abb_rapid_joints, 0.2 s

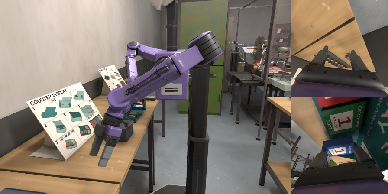R joints 111 16 51 129 69 93 -10, 287 -140 936, -4 -45 -89, 100 -10 1, 79. L joints 55 133 95 130 55 47 -133, 281 594 993, 33 33 -89, -70 71 0, 70. Torso joints 827. Base. Camera 12 1158 1374, 16 -95 -27, -99 -16 -3
T_ROB_R: MoveAbsJ [111.3,16.4,50.9,129.1,68.5,92.9,-9.8], vmax, fine, tool0;
T_ROB_R: g_MoveTo 79.3;
T_ROB_L: MoveAbsJ [54.6,133.3,95.5,129.9,55.4,47.4,-133.4], vmax, fine, tool0;
T_ROB_L: g_MoveTo 70.3;
Set_torso [827.4];
Set_base [0.0,0.0,0.0];

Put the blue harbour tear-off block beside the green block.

T_ROB_R: MoveAbsJ [110.5,15.8,50.6,128.2,68.2,92.6,-9.6], vmax, fine, tool0;
T_ROB_R: g_MoveTo 73.4;
